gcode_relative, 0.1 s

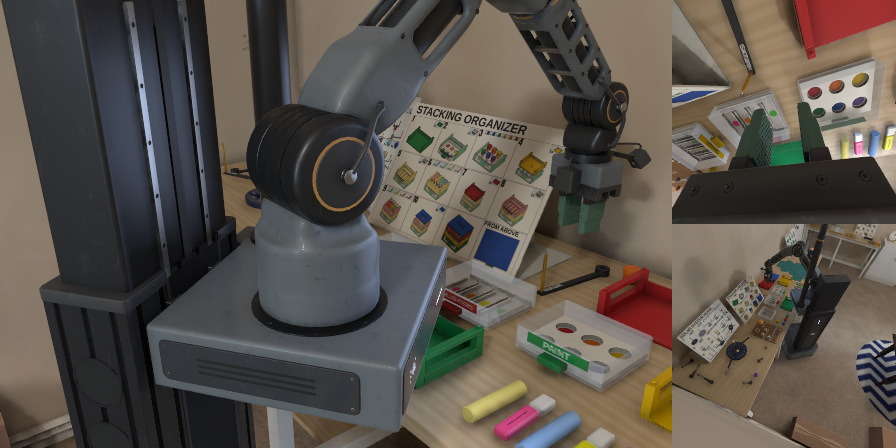R 361 397 923, 0 -1 -100, 72 -69 0, 30. Base. Camera 280 -582 1285, -30 88 -37, 95 31 -2

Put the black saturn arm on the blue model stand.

G91 G1 X3.7 Y18.8 Z-6.9
